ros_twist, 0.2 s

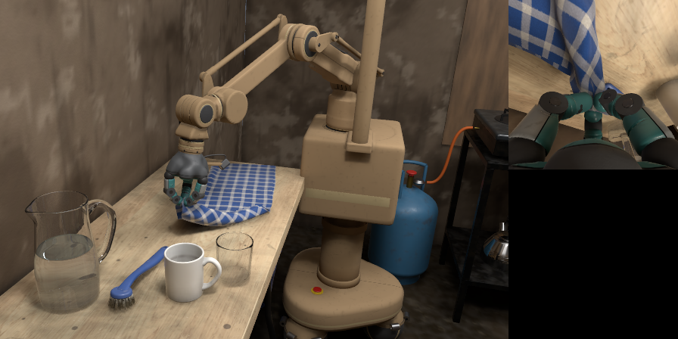R 382 703 107, 8 17 -98, -25 96 14, 4, tips 0 -13 114, 10 6 115, -11 6 114. Camera -14 1713 592, 20 -91 -35, -97 -23 4

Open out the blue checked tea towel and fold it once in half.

twist: {linear: {x: -0.012, y: 0.075, z: -0.127}, angular: {x: 0.03, y: -0.06, z: 0.28}}
gripper: {position: 0.000}
thumb: {thumb_x: 0.000, thumb_y: 0.000, thumb_z: 0.000}
index: {index_x: 0.000, index_y: 0.000, index_z: 0.000}
middle: {middle_x: 0.000, middle_y: 0.000, middle_z: 0.000}
